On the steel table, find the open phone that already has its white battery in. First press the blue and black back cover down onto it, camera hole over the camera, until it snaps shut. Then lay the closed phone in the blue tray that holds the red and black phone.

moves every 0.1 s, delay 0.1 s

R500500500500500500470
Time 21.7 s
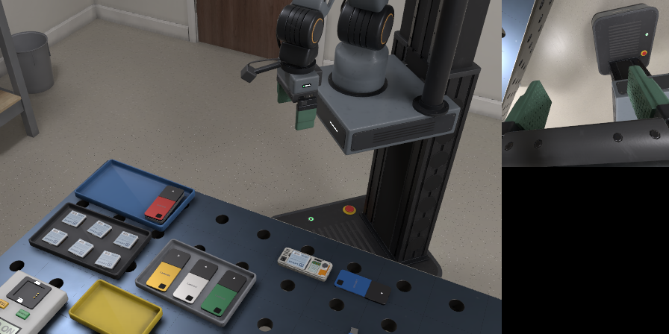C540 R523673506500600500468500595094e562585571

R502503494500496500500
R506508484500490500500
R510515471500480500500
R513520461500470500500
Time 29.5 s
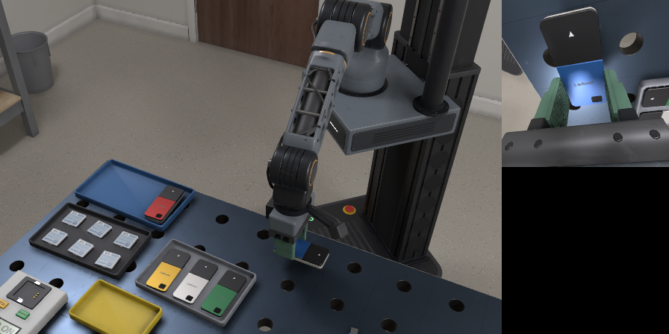C540 R517711449502600499453500412045e545628523

R455497528500523500500
R450497531500529500500
R448498532500534500500
R448500532500537500500
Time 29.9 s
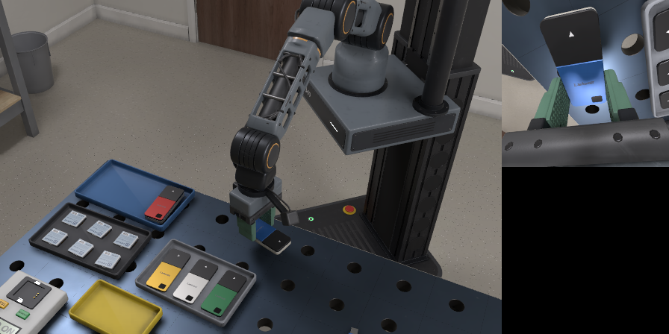C540 R498710461502600499425500434045e536625529

R447500532500538501500
R447500532500539501500
R448500532500539500500
R448500532501537500500
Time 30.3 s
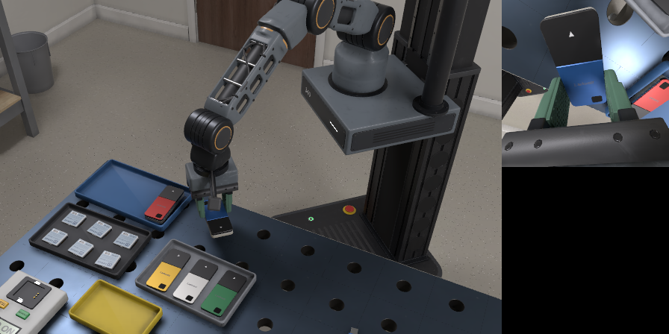C540 R476710475500600498401500485045e525627535

R447500532501535500500
R447500532500532500500
R448501532500525501500
R450503530500518501500
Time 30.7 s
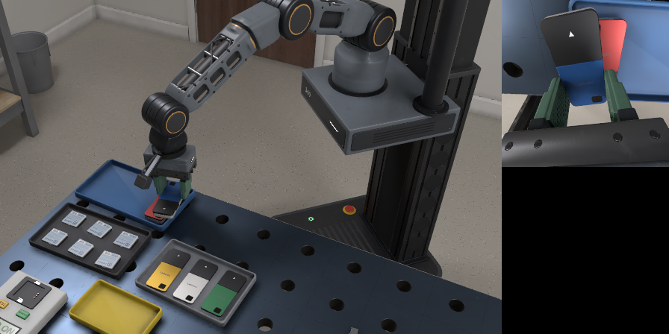C540 R453711489500600498406501534045e514635542

R458508526500510501500
R467514520
R480516512500500500500
R491516505
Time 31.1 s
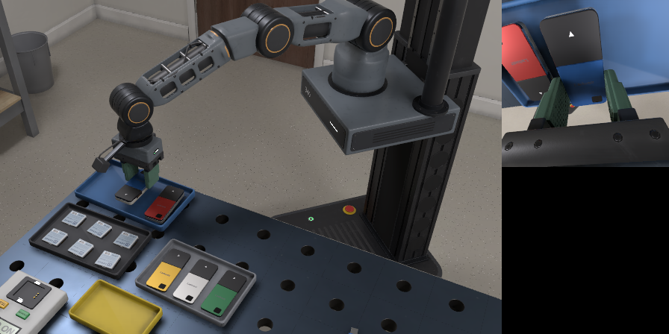C540 R438714499499600498411500546045e508647545

R497512501
R500508500
R500503500
hold
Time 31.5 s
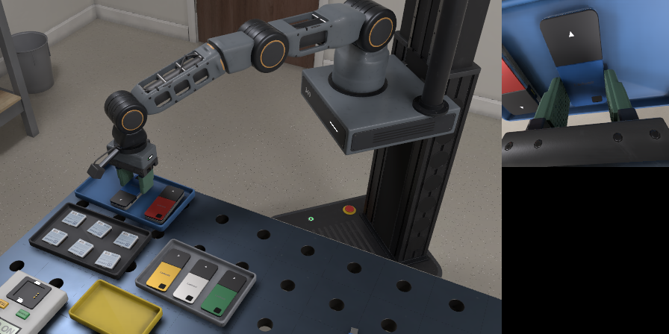C540 R436719500499600498411500545045e506654545

hold
R500502500500500500514
R500502500500500500511
hold
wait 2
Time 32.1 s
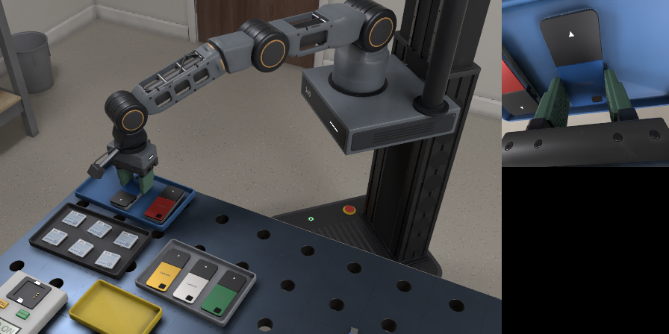C540 R436719500499600499411500545048e506654545

hold
R501494500
R500482500
R501469500
